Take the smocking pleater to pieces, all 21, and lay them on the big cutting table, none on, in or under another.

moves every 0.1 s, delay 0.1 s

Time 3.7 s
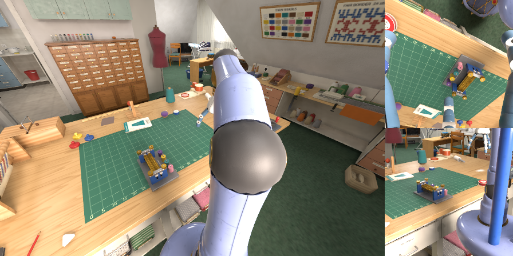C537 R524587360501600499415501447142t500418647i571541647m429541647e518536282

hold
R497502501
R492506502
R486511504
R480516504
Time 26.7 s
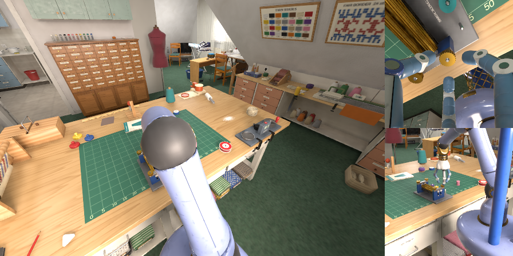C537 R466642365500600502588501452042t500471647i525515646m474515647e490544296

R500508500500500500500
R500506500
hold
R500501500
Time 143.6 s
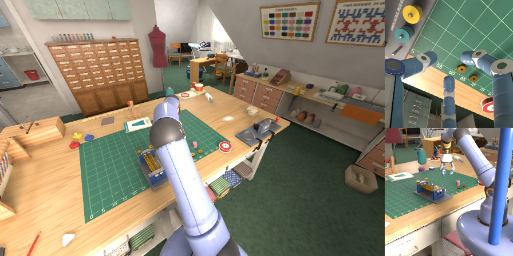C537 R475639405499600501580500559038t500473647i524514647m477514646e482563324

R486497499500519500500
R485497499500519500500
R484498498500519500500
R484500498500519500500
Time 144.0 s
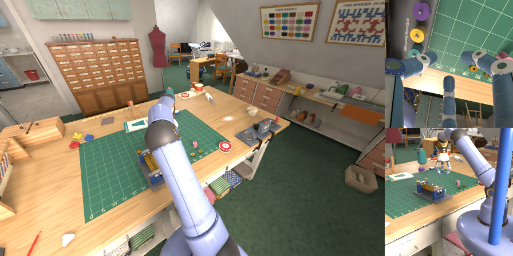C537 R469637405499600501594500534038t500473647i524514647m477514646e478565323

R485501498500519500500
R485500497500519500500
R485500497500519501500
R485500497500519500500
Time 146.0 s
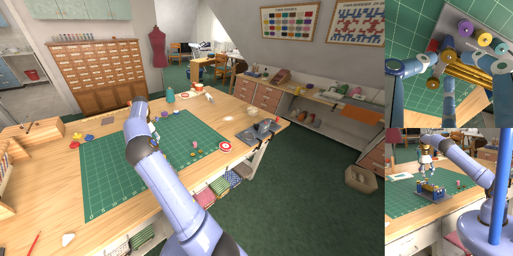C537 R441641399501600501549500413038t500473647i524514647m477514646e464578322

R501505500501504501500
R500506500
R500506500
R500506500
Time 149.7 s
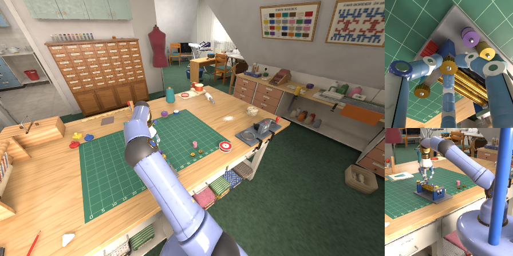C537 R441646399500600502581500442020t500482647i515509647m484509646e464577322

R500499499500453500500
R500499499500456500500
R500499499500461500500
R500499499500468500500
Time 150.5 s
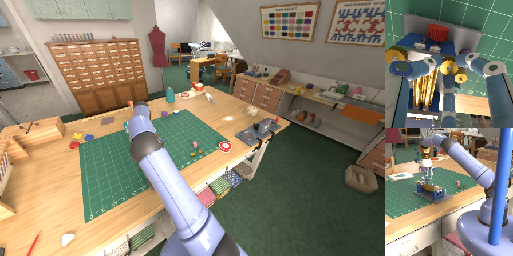C537 R440646401499600501594500533020t500482647i516509647m484509646e468575323

hold
R500499499500492500500
R500499499500483500500
R501499500500474500500
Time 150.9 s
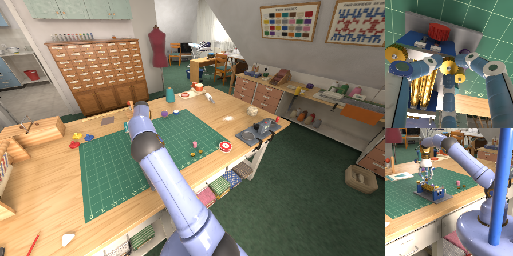C537 R440646401499600501591500541020t500482647i516509647m484509646e468574324

R501499500500466500500e502497501
R501499499500458500500e503497501
R501500499500452500500e505496502
R501499500500450500500
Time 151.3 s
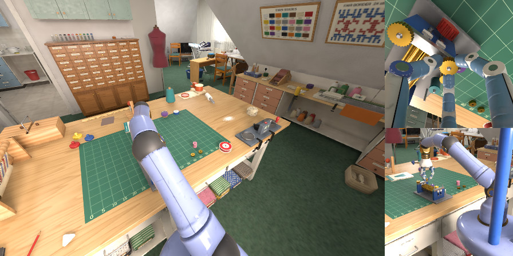C537 R440646401499600501557500582020t500482647i516509647m484509646e470573324

R501499500500450500500
R501499500500449500500
R501499500499449500500
R501500500499449500500
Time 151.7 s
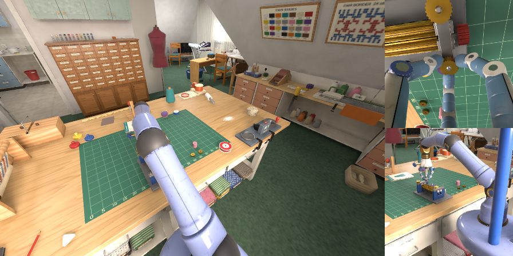C537 R439646401499600500486500599020t500482647i515509647m484509646e473572326

R501500500500450500500
R501499500500450500500
R501499500500450500500
R501499500500450500500t500514494m516490491
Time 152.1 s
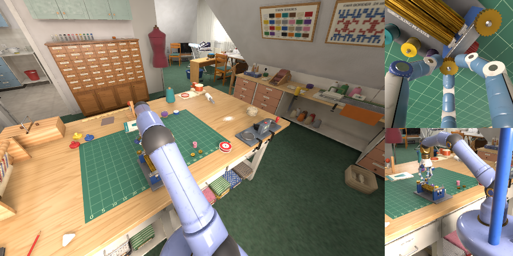C537 R438646400499600498428501570020t500482647i515509647m484509646e476571328

R500499500500450500500
R500499500500450500500
R500499500500450500500
R500499500500449500500
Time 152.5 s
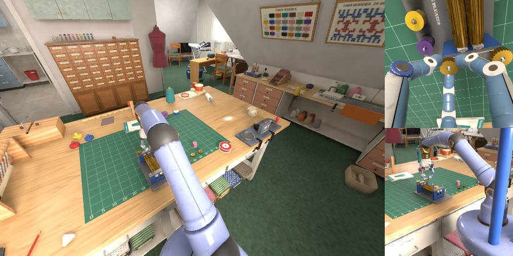C537 R438646398501600498400501493020t500482647i515509647m484509646e480571330

R500499500500450500500
R500499500500450500500e504500502
R500499500500449500500
R500499500500449500500
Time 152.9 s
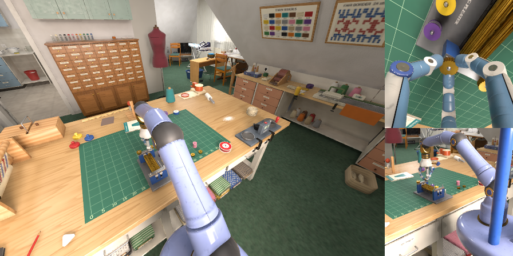C537 R439646398502600499432501427020t500482647i515509647m484509646e482571331

R500499500500449501500
R499499500500450501500
R499499500500451500500
R499499499500455500500
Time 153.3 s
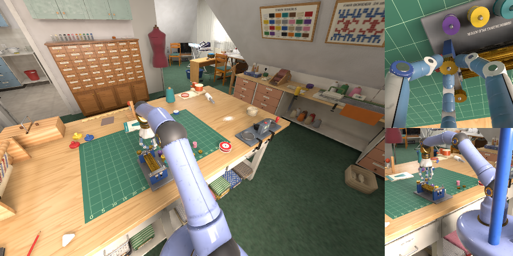C537 R440646398501600500500500400020t500482647i515509647m484509646e485571333

R499499499500461500500i484490491m517491490
R500499499500470500500
R500500499500479500500e512503508
R500499499500489500500e512503508
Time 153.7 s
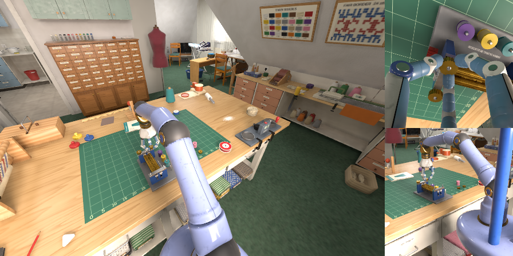C537 R441646399502600501550500413020t500482647i516508647m484509646e488572335

hold
Rt500512495i486493493m514492492
Rt500513494i484492492m516491491
Rt500511495i487493493m513493493
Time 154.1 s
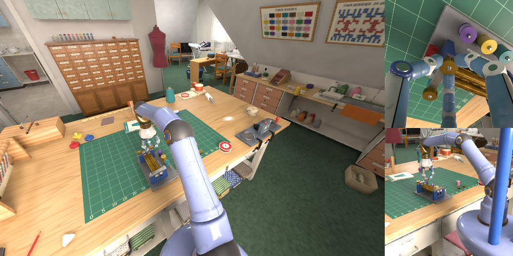C537 R441646399501600501555500417022t500481647i517509647m483509646e490573336

Rt500504498i495498498m504497498
Rt500499500i501500500m499500500
Rt500499500i501501500m499501500
R500500500t500499500i501501500m499501500
Rt500498500i501501500m498501500
Rt500494499i505503499m495503500
Rt500493499i506504499m494503500
Rt500496499i504503499m496502500
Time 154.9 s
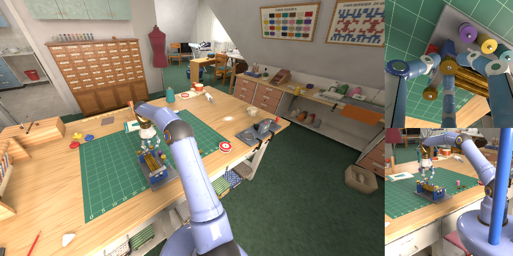C537 R441646399501600501555500417032t500475647i521511647m479512646e490573337

Ri502502500m499501500
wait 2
R500500500500501501500
R500500500500507501500
R500499500500516500500
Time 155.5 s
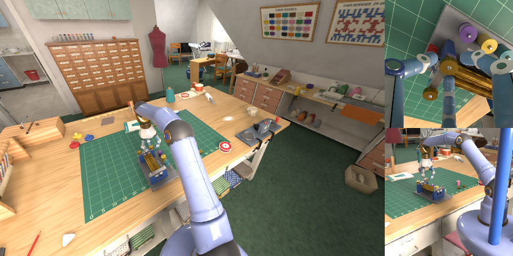C537 R441646399501600501554501416036t500474646i523513646m478513646e490572336

R500499500500526500500
R500500499500534500500
R500500499500541500500
R500500500500546500500
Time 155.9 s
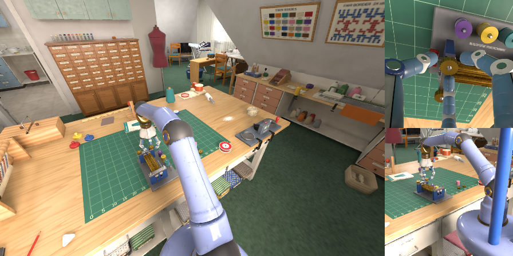C537 R440646398501600501514501401036t500474646i523513646m478513646e488572335

R500500500500549500500
R500499500500549500500
R500499500499550500500
R501500500499550500500
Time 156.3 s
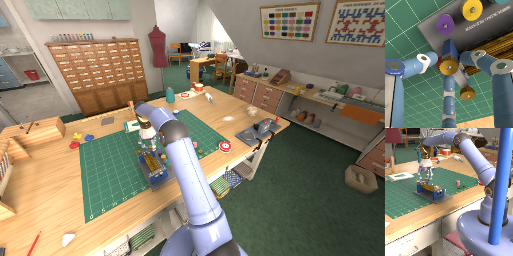C537 R439646398501600500445501417036t500474646i523513646m478513646e485571333

R501501500500550500500
R500499499500550500500
R499499499500550500500
R500500500500550500500
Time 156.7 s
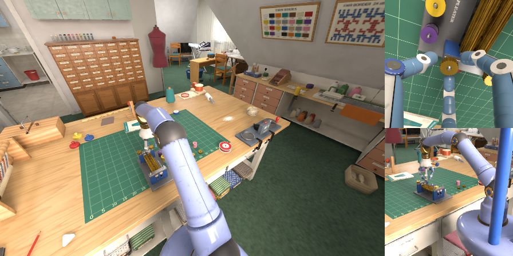C537 R438646398500600499403500476036t500474646i523513646m478513646e482570331

R500500500500550500500
R501500500500550500500
R501500500499550500500
R501500500499550500500
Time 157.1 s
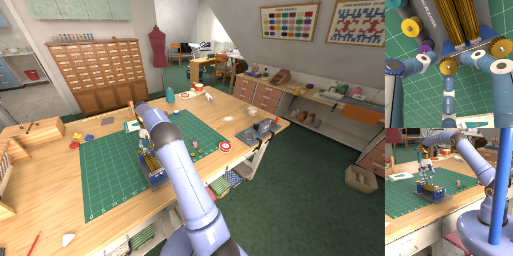C537 R438646399500600499412500548036t500474646i523513646m478513646e480571330

R500500500500550500500
R499499500500549500500
R499499500500550500500
R500500500500550500500
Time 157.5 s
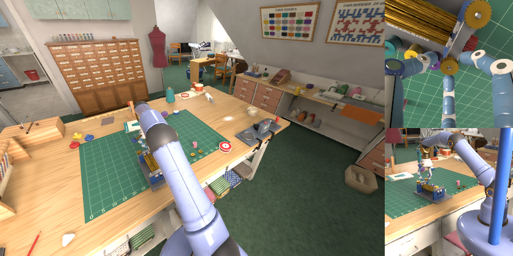C537 R438646400499600499468501595036t500474646i523513646m478513646e477571328

R500500500500550500500
R500500500500550500500
R500500500500550500500
R500499500500550500500
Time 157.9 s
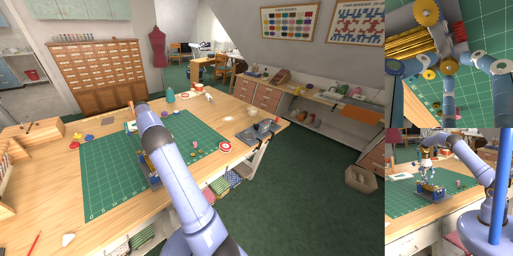C537 R439646401498600500532501595036t500474646i523513646m478513646e474572327

R500499500500550500500
R500500500500550500500
R500500500500550499500
R501500500500550499500
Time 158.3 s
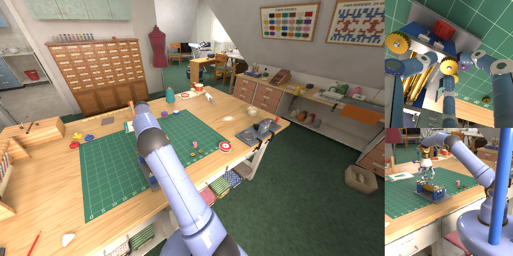C537 R440646401499600501592501539036t500474646i523513646m478513646e471573325

R500500500500549500500e490504494
R500500499501549500500e490504494
R500500500501550500500e492504496
R500499500500549500500
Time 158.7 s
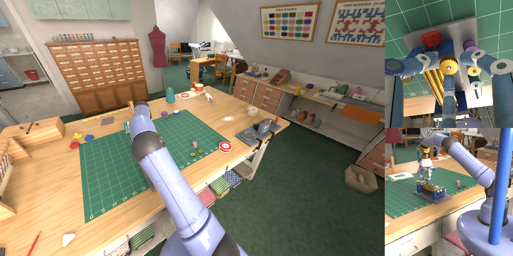C537 R441646400500600502594501467036t500474646i523513646m478513646e467575323

R500499500500544500500
R500500500500538500500
R500500500500530500500
R500500500500521500500
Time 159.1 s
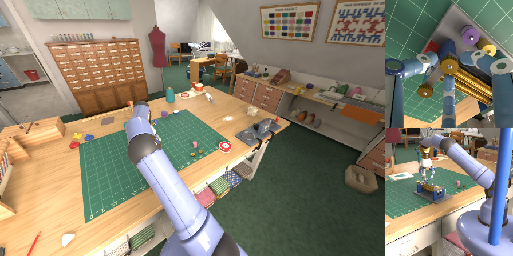C537 R441646399501600501557501418036t500474646i523513646m478513646e465576322

R500500500500511500500
hold
hold
hold
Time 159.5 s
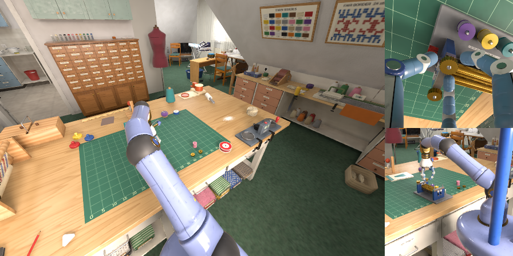C537 R441646399501600501545501411036t500474646i523513646m478513646e465576322

Rt500502500i498499500m501499500
Rt500504500i496498500m503498500
Rt500504500
Rt500504500i496498500m503498500
Rt500504500i496498500m503498500
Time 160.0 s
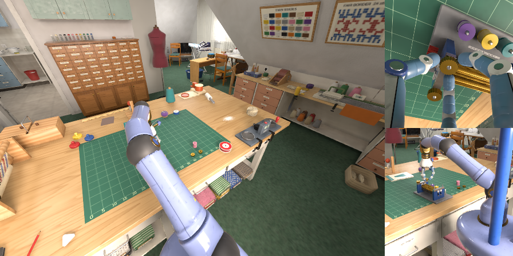C537 R441646399501600501545501411028t500478646i519511646m481511646e465576322

Rt500504500i496498500m503498500
Rt500504500i496497500m503498500
Rt500499500i500500499m504498500
Rt500501500i498499499m501500500
Rt500506497i492495496m506497497
Rt500511496i487492494m510494495
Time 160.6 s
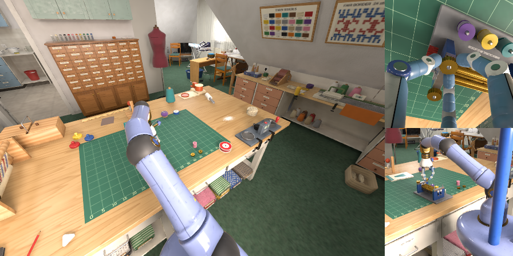C537 R441646399501600501545501411021t500482646i516510646m484509646e465576322

Rm510494495
Rm510494495
R500499499500499500500
R500499499500492500500
R500500500500484500500
R500499500500475500500t500510495i487492493m512493494
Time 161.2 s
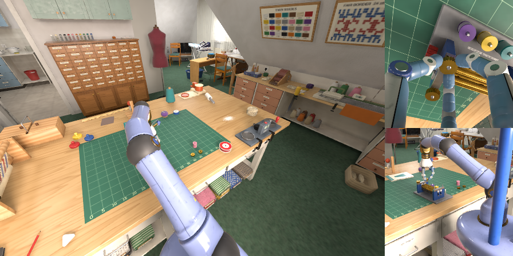C537 R441646399501600501552501415021t500482647i516510646m484509646e465576322

R500499500500466500500t500509496i489493495m510494495
R501500500500458500500i488492494m511494494
R501500500500453500500t500510495i487491493m513493493
R501500500500451500500t500512494i485490492m515492492
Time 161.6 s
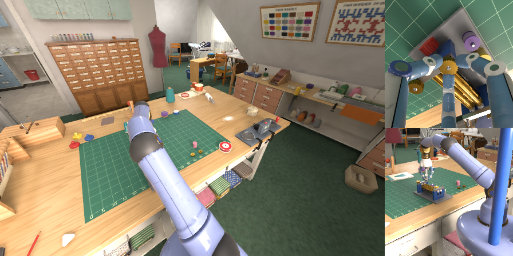C537 R441646400500600502592501461020t500482646i516509646m484509646e468575324

R500499500500450500500t500513494
R500499499500450500500m515492492
R501499499500450500500
R501499499500450500500
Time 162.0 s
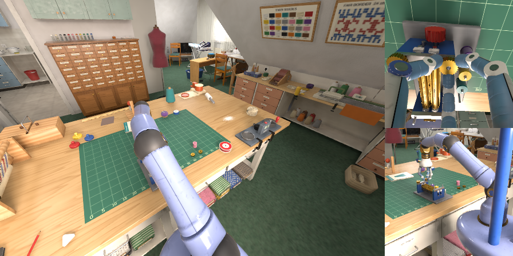C537 R441646401499600502594500534020t500482646i516509646m484509646e471573325

R501499499500450500500
R500499500500450500500
R501500500499450500500
R501500500499450500500
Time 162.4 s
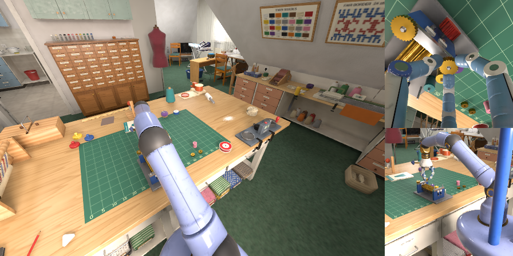C537 R439646401498600500546501589020t500482646i516509646m484509646e474572327

R501499500500450500500
R501499500500450500500
R501500500500450500500e504498502
R501500500500450500500
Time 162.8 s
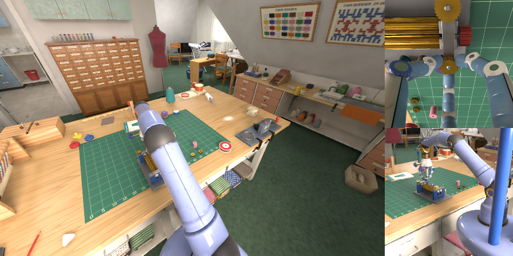C537 R438646401499600499474501597020t500482646i516509646m484509646e477571328

R501499499500450500500
R501499500500450500500
R501499500500450500500
R500499500500450500500
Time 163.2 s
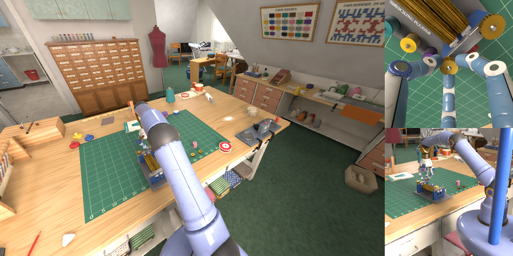C537 R438646399500600499415500553020t500482646i516509647m484509646e480571330

R500499500500451500500
R500499500500450500500
R500499500500450500500
R500499500500450500500
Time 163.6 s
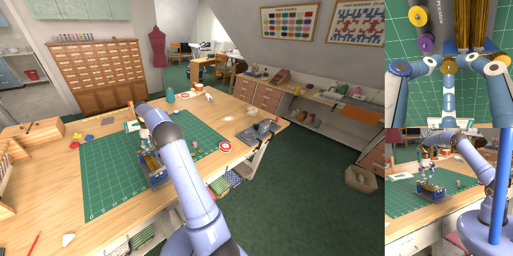C537 R438646398501600498402500482020t500482646i516509646m484509646e483571332

R500499500500450500500
R500499500500450500500
R500499500500450500500
R500499500500450500500
